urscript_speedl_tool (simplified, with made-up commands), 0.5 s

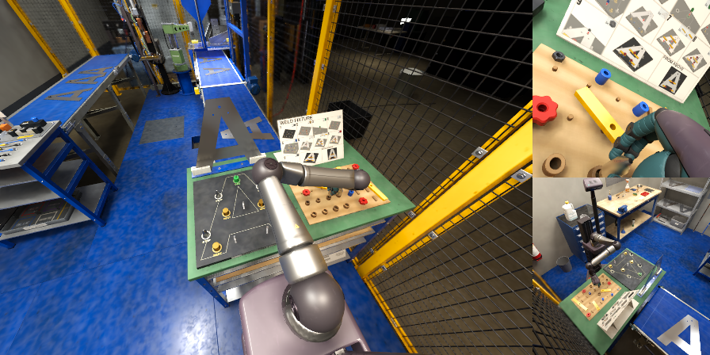R 326 688 560, 0 100 0, -1 0 100, 11, tips 15 35 123, 24 61 125, 6 60 124, -10 40 57, -22 41 52. Base. Camera 758, 0 72 69, 100 0 0

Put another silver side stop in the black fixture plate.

speedl(in_tool([0.132, 0.026, -0.117, 0.00, 0.00, -0.22]), a=5)
rq_move(255)
set_thumb([0.000, 0.000, 0.000])
set_index([0.000, 0.000, 0.000])
set_middle([0.000, 0.000, 0.000])
set_ring([0.000, 0.003, -0.002])
set_little([-0.001, 0.002, -0.002])
set_base([0.000, 0.000, 0.000])
